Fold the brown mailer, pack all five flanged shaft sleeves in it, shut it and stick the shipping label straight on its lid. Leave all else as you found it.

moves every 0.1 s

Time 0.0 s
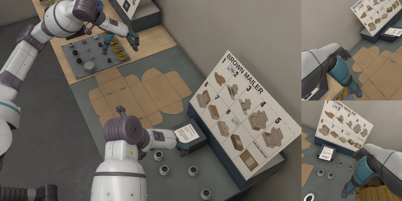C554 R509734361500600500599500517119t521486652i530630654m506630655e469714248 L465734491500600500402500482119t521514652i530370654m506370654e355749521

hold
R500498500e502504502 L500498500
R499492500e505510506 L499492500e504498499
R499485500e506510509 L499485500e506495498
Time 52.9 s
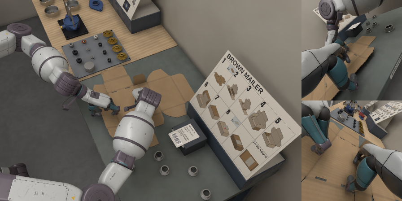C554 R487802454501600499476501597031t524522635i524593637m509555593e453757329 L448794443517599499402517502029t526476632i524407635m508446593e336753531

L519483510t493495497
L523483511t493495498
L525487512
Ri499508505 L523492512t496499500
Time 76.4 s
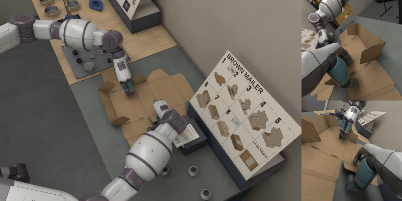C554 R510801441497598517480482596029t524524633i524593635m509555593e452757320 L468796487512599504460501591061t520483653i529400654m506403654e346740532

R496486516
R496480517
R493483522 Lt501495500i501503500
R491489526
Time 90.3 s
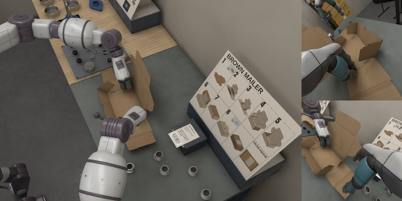C554 R482768410491598520569492572069t522497653i521618655m508555594e440750275 L466796489512599504462501592000t522454653i531439654m506434654e345740533

R502509479505512511500
R502515475507512510500
R502522473509511509500e474494460
R502525472511511509500e471490458
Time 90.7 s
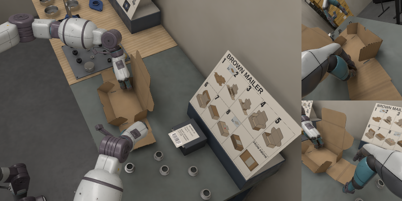C554 R481775399482592534581494558069t522497653i521618655m508555594e431748261 L466796489512599504462501592000t522454653i531439654m506434654e345740533

R503526471511511509500
R502527471511511509500
R501527472511511509500
R501521479509508507500
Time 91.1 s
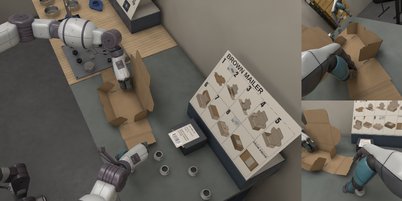C554 R480785387479582553590496543069t522497653i521618655m508555594e418742245 L466796489512599504462501592000t522454653i531439654m506434654e345740533

R502510491
hold
R503503502
hold
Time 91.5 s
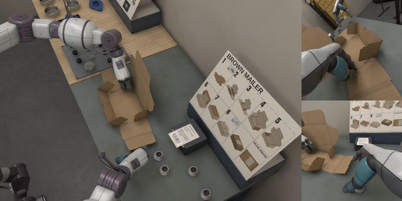C554 R480785385478581555591496541069t522497653i521618655m508555594e416740242 L466796489512599504462501592000t522454653i531439654m506434654e345739532

L500522502498500501500
L500523503492501501500
R502502502 L501523503491501501500
L501523502
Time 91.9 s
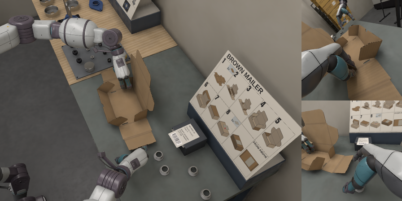C554 R480785385478581555591496541069t522497653i521618655m508555594e416740242 L466796490511599496462508592000t521453652i532438654m506432654e344742532

hold
hold
R500523503501501503500
R496541505502501505500
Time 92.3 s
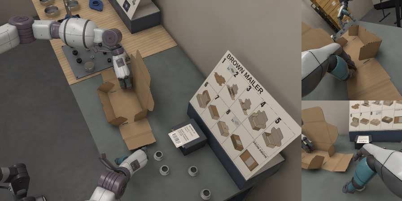C554 R478791386477580556591498541069t522497653i521618655m508555593e415742243 L466796490512599497462508592000t521452652i532437654m506432654e344742532

R495536510503501504500
R496517515503501503500
R493504522502502502500
R490498527500504501500
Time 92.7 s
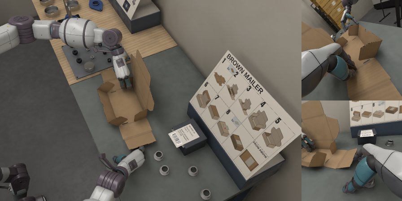C554 R475797393475577560592500538069t521497653i521618655m508555593e415750246 L466796490511599497462507592000t522453652i532437654m506432654e344742532

R487491528501506495500
R486485526502508489500e493530512
R486481525503511488500e489537516
R486482524503512489500e487544523
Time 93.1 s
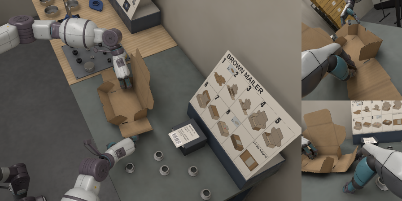C554 R469789404495577564596485525069t521497653i521618655m508555593e413764252 L466796490512599497462508592000t522453652i532437654m506433654e344742532

R489487521502511491500i501500500e488542524
R492493517501510493500e490536524
R493496515500509494500
R493498514500508494500i501498501
